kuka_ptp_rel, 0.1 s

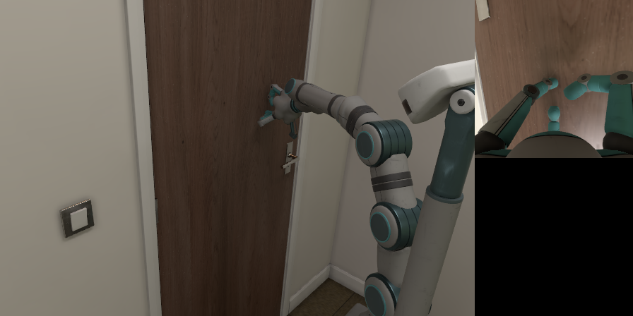R joints 28 13 10 72 27 24 -85, 735 -391 1263, 87 -25 -43, 47 71 52, 20, tips 0 -1 179, 25 15 132, -25 15 132. Camera -195 814 1775, 60 -67 -42, -73 -68 3

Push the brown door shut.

PTP_REL {A1 0.08, A2 -0.26, A3 0.10, A4 0.24, A5 0.26, A6 -0.04, A7 -0.29}
GRIP(19.8)
